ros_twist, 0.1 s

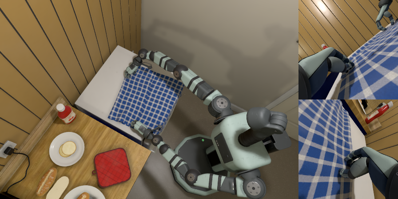R 453 -670 13, 5 -5 -100, 93 37 3, 28, tips 14 17 104, 18 57 105, 3 58 105, -11 53 102. L 517 -335 15, 30 -62 -72, -54 51 -67, 0, tips 10 -41 103, 16 -39 104, 2 -40 106, -10 -37 101. Camera 609 90 1417, -15 -36 -92, -96 28 5

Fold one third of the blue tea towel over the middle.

right_twist: {linear: {x: 0.000, y: 0.000, z: 0.000}, angular: {x: 0.00, y: 0.00, z: 0.00}}
right_gripper: {position: 0.027}
right_thumb: {thumb_x: 0.000, thumb_y: 0.000, thumb_z: 0.000}
right_index: {index_x: 0.000, index_y: 0.000, index_z: 0.000}
right_middle: {middle_x: 0.000, middle_y: 0.000, middle_z: 0.000}
right_ring: {ring_x: 0.000, ring_y: 0.000, ring_z: 0.000}
left_twist: {linear: {x: 0.000, y: 0.000, z: 0.000}, angular: {x: 0.00, y: 0.00, z: 0.00}}
left_gripper: {position: 0.000}
left_thumb: {thumb_x: 0.000, thumb_y: 0.000, thumb_z: 0.000}
left_index: {index_x: 0.000, index_y: 0.000, index_z: 0.000}
left_middle: {middle_x: 0.000, middle_y: 0.000, middle_z: 0.000}
left_ring: {ring_x: 0.000, ring_y: 0.000, ring_z: 0.000}
